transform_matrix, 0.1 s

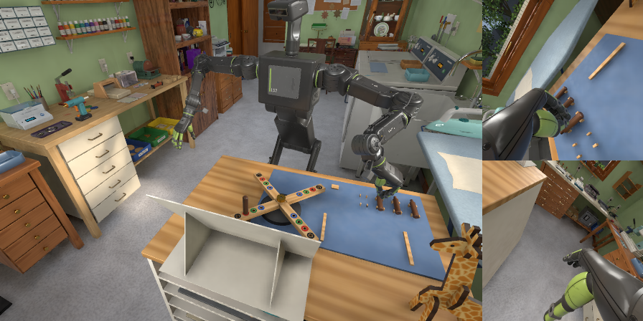R 396 -415 862, 0 0 -100, 100 0 0, 96, tips 15 -12 123, 21 106 124, 4 106 125, -13 107 122, -28 104 102. L 394 526 916, -21 -6 -97, 16 -99 3, 0, tips 15 -45 124, 24 -51 125, 5 -50 125, -10 -40 63, -21 -39 57. Base. Camera 1193 465 1503, -69 -46 -56, -54 84 -3
right matrix: 0.001 1.000 -0.001 0.396 1.000 -0.001 0.001 -0.415 0.001 -0.001 -1.000 0.862; gripper: 0.096; thumb: 0.015 -0.012 0.123; index: 0.021 0.106 0.124; middle: 0.004 0.106 0.125; ring: -0.013 0.107 0.122; little: -0.028 0.104 0.102
left matrix: 0.963 0.161 -0.215 0.394 0.151 -0.987 -0.062 0.526 -0.222 0.028 -0.975 0.916; gripper: 0.000; thumb: 0.015 -0.045 0.124; index: 0.024 -0.051 0.125; middle: 0.005 -0.050 0.125; ring: -0.010 -0.040 0.063; little: -0.021 -0.039 0.057
base: 0.000 0.000 0.000

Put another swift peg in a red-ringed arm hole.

right matrix: 0.001 1.000 -0.001 0.396 1.000 -0.001 0.001 -0.414 0.001 -0.001 -1.000 0.863
left matrix: 0.963 0.160 -0.215 0.393 0.150 -0.987 -0.062 0.527 -0.222 0.028 -0.975 0.914; gripper: 0.005; thumb: 0.015 -0.034 0.125; index: 0.025 -0.062 0.126; middle: 0.006 -0.061 0.126; ring: -0.010 -0.040 0.065; little: -0.021 -0.039 0.059
